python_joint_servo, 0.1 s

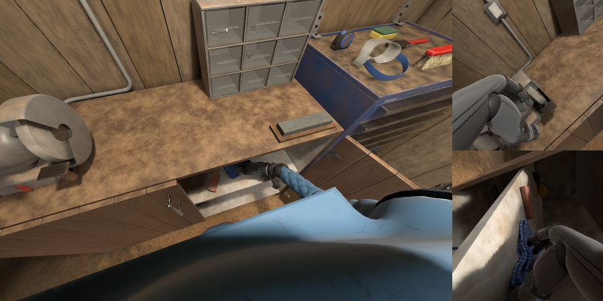R joints 11 20 -16 56 -76 36 30, 471 -246 497, 61 2 -79, 18 97 16, 81, tips 17 -2 124, 28 98 125, 6 93 125, -16 91 121. L joints 119 87 -64 134 103 -97 41, 346 347 1135, -7 1 -100, -99 15 7, 34, tips 16 -22 123, 26 -72 125, 6 -72 124, -15 -73 121. Torso joints 296. Camera 145 -20 1284, 51 -16 -84, -31 -95 0
right.servo_j([0.184, 0.341, -0.274, 0.980, -1.321, 0.627, 0.531])
right.gripper.move(0.081)
right.move_thumb(0.017, -0.002, 0.124)
right.move_index(0.028, 0.098, 0.125)
right.move_middle(0.006, 0.093, 0.125)
right.move_ring(-0.016, 0.091, 0.121)
left.servo_j([2.078, 1.521, -1.110, 2.336, 1.799, -1.701, 0.711])
left.gripper.move(0.034)
left.move_thumb(0.016, -0.022, 0.123)
left.move_index(0.026, -0.072, 0.125)
left.move_middle(0.006, -0.072, 0.124)
left.move_ring(-0.015, -0.073, 0.121)
torso.move(0.296)

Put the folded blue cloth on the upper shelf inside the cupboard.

right.servo_j([0.177, 0.367, -0.276, 1.005, -1.322, 0.631, 0.555])
right.gripper.move(0.067)
right.move_thumb(0.017, 0.009, 0.125)
right.move_index(0.027, 0.090, 0.126)
right.move_middle(0.006, 0.090, 0.125)
right.move_ring(-0.017, 0.090, 0.121)
left.move_thumb(0.016, -0.021, 0.123)
